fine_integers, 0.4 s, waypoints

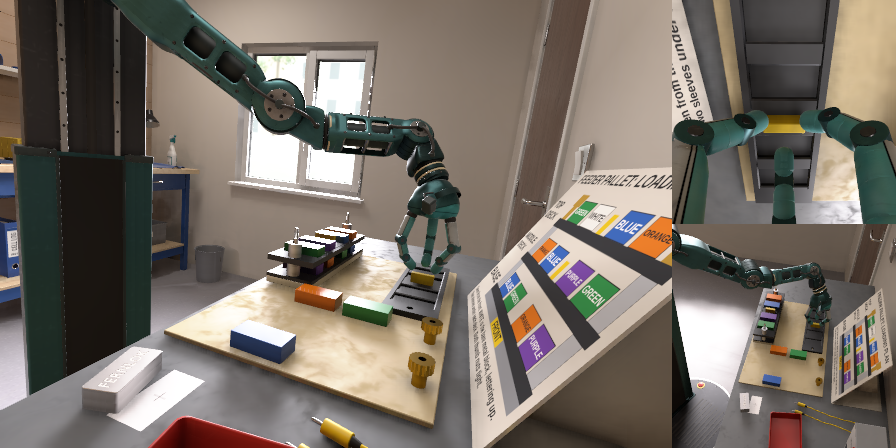R 474 434 63, 0 0 -100, -99 11 0, 33, tips 0 -25 152, 22 12 152, -22 13 152. Base. Camera 799 -158 235, -69 71 -17, 70 71 10
47424,43362,6276,20983,-23328,17,3349,0,-2482,15200,2156,1245,15224,-2202,1271,15206,0,0,0

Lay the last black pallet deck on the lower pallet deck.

47420,43322,3752,20983,-23333,16,3415,0,-2490,15200,2177,1226,15219,-2219,1300,15235,-6,-3,-2
